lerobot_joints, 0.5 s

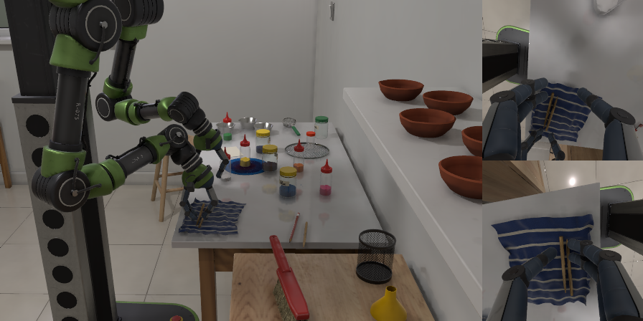R joints -54 -24 124 -34 -78 -125, 286 -52 39, 0 -5 -100, -100 2 -1, 16, tips 0 -17 146, 12 16 147, -12 16 147. L joints -35 -32 136 -27 -75 -136, 292 131 86, 0 0 -100, 99 16 0, 44, tips 0 31 145, 12 -30 146, -12 -30 146. Torso joints 618. Base. Camera 507 -1347 728, -7 93 -37, 100 7 -1
{"right_j1.pos": -53.6, "right_j2.pos": -24.0, "right_j3.pos": 123.6, "right_j4.pos": -34.4, "right_j5.pos": -78.0, "right_j6.pos": -125.3, "right_grip.pos": 13, "right_thumb_x.pos": 0.0, "right_thumb_y.pos": -17.4, "right_thumb_z.pos": 145.7, "right_index_x.pos": 11.5, "right_index_y.pos": 15.8, "right_index_z.pos": 146.9, "right_middle_x.pos": -11.5, "right_middle_y.pos": 16.0, "right_middle_z.pos": 146.6, "left_j1.pos": -35.2, "left_j2.pos": -32.1, "left_j3.pos": 136.4, "left_j4.pos": -27.5, "left_j5.pos": -75.1, "left_j6.pos": -135.6, "left_grip.pos": 35, "left_thumb_x.pos": 0.0, "left_thumb_y.pos": 31.2, "left_thumb_z.pos": 145.2, "left_index_x.pos": 11.5, "left_index_y.pos": -30.3, "left_index_z.pos": 146.5, "left_middle_x.pos": -11.5, "left_middle_y.pos": -29.7, "left_middle_z.pos": 146.4, "t1.pos": 617.8, "forward.pos": 0.0, "left.pos": 0.0, "turn_left.pos": 0.0}

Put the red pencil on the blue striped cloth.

{"right_j1.pos": -41.1, "right_j2.pos": -19.0, "right_j3.pos": 123.5, "right_j4.pos": -28.1, "right_j5.pos": -75.5, "right_j6.pos": -136.6, "right_grip.pos": 13, "right_thumb_x.pos": 0.0, "right_thumb_y.pos": -17.8, "right_thumb_z.pos": 145.7, "right_index_x.pos": 11.5, "right_index_y.pos": 15.8, "right_index_z.pos": 146.9, "right_middle_x.pos": -11.5, "right_middle_y.pos": 16.7, "right_middle_z.pos": 146.6, "left_j1.pos": -35.2, "left_j2.pos": -32.1, "left_j3.pos": 136.4, "left_j4.pos": -27.5, "left_j5.pos": -75.1, "left_j6.pos": -135.6, "left_grip.pos": 35, "left_thumb_x.pos": 0.0, "left_thumb_y.pos": 31.3, "left_thumb_z.pos": 145.2, "left_index_x.pos": 11.5, "left_index_y.pos": -30.5, "left_index_z.pos": 146.5, "left_middle_x.pos": -11.5, "left_middle_y.pos": -29.8, "left_middle_z.pos": 146.5, "t1.pos": 617.7, "forward.pos": 0.0, "left.pos": -0.1, "turn_left.pos": 0.0}
